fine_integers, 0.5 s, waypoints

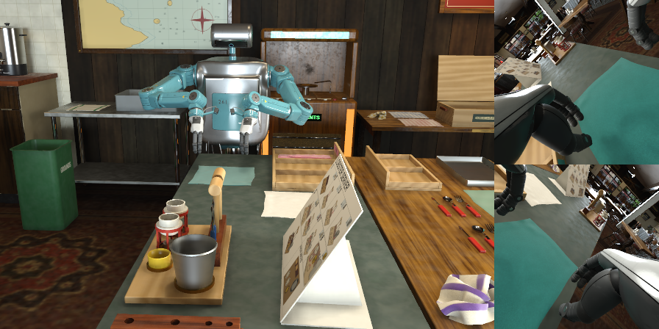R 564 -100 103, 0 0 -100, 100 5 0, 41, tips 15 19 125, 21 75 125, 4 75 125. L 565 96 102, 0 0 -100, -100 5 0, 26, tips 15 -26 125, 22 -68 125, 4 -67 125. Base. Camera 2456 213 601, -96 -5 -28, -6 100 1
56358,-10049,10345,-21653,-22727,24,4078,1507,1927,12473,2104,7517,12541,407,7493,12538,56521,9649,10206,21583,-22781,-9,2608,1525,-2646,12464,2151,-6765,12525,421,-6743,12527,0,0,0

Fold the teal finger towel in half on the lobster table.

58141,-9078,4252,-21556,-22806,35,6673,1506,663,12468,2104,8817,12541,407,8793,12538,58364,10754,4195,21714,-22715,75,6672,1522,-618,12468,2153,-8823,12583,420,-8778,12586,-10,21,0
